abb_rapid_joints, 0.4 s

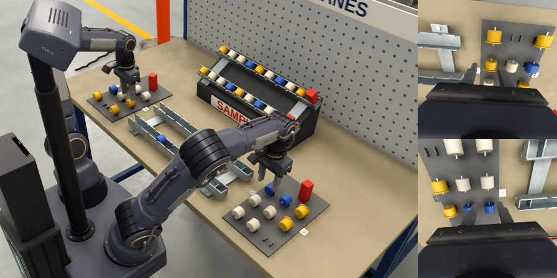R joints 19 18 17 89 -26 74 4, 461 -320 83, 0 0 -100, -1 100 0, 46. L joints 6 8 -6 100 -20 70 -5, 396 349 82, 0 -1 -100, 0 100 -1, 46. Torso joints 430. Base. Camera -319 -851 1025, 53 55 -65, 74 -67 4
T_ROB_R: MoveAbsJ [19.0,18.4,16.9,88.6,-26.1,74.5,3.8], vmax, fine, tool0;
T_ROB_R: g_MoveTo 46.4;
T_ROB_L: MoveAbsJ [6.4,7.5,-5.8,99.6,-19.8,69.9,-5.5], vmax, fine, tool0;
T_ROB_L: g_MoveTo 46.4;
Set_torso [430.0];
Set_base [0.0,0.0,0.0];

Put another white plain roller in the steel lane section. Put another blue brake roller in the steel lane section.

T_ROB_R: MoveAbsJ [23.3,24.2,14.5,79.8,-26.7,74.5,-4.0], vmax, fine, tool0;
T_ROB_L: MoveAbsJ [13.9,12.3,-10.0,92.5,-17.5,68.1,-17.6], vmax, fine, tool0;
Set_base [0.0,0.1,0.0];
